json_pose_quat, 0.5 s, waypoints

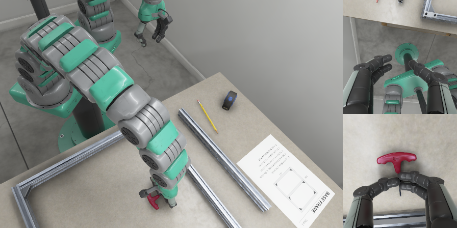R 643 -461 0, 0 0 -100, -77 64 0, 0, tips 0 -9 129, 12 5 130, -12 5 130. L 433 -50 248, 0 0 -100, -51 -86 0, 36, tips 0 28 146, 12 -24 147, -12 -24 147. Camera 652 -673 786, -9 55 -83, 94 31 11
{"right": {"position": [0.643, -0.461, 0.000], "rotation": [0.000, 0.423, -0.906, 0.001], "gripper": 0.000, "thumb": [0.000, -0.009, 0.129], "index": [0.012, 0.005, 0.130], "middle": [-0.012, 0.005, 0.130]}, "left": {"position": [0.433, -0.050, 0.248], "rotation": [0.000, -0.965, 0.264, 0.000], "gripper": 0.036, "thumb": [0.000, 0.028, 0.146], "index": [0.012, -0.024, 0.147], "middle": [-0.012, -0.024, 0.147]}}

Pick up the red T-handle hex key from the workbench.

{"right": {"position": [0.643, -0.461, 0.009], "thumb": [0.000, -0.003, 0.126], "index": [0.012, 0.001, 0.128], "middle": [-0.012, 0.001, 0.128]}, "left": {"gripper": 0.032, "thumb": [0.000, 0.026, 0.145]}}
